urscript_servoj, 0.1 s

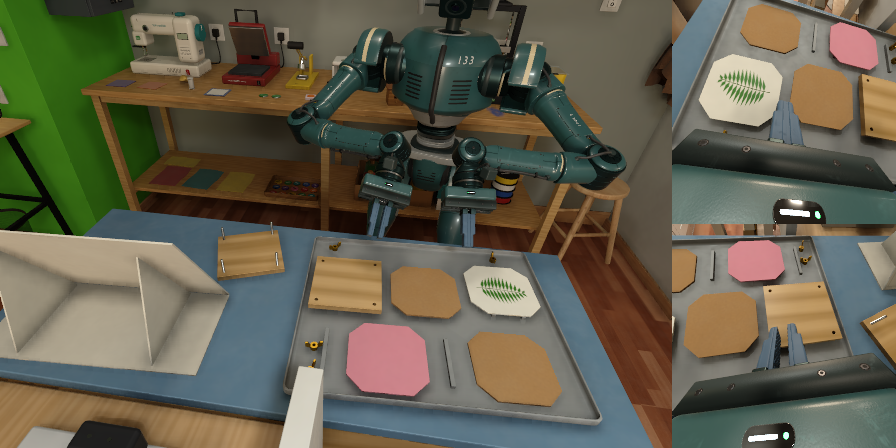R joints 64 19 -76 98 -160 79 53, 578 -14 104, 76 7 -64, 29 -93 24, 12. L joints 61 40 -77 119 -160 95 88, 514 179 94, 71 23 -67, 30 -95 -1, 0. Torso joints 377. Base. Camera 1244 154 620, -75 -30 -59, -39 92 3
servoj([1.1217, 0.3351, -1.3328, 1.7148, -2.7987, 1.3821, 0.9179]) # right
rq_move(227) # right
servoj([1.0707, 0.7055, -1.3469, 2.0700, -2.7957, 1.6607, 1.5355]) # left
rq_move(255) # left
set_torso([0.377])
set_base([0.000, 0.000, 0.0000])

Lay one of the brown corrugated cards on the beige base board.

servoj([1.1522, 0.3314, -1.3596, 1.6710, -2.7663, 1.3417, 0.9216]) # right
rq_move(145) # right
servoj([1.1060, 0.7083, -1.3803, 2.0354, -2.7749, 1.6235, 1.5454]) # left
set_torso([0.375])
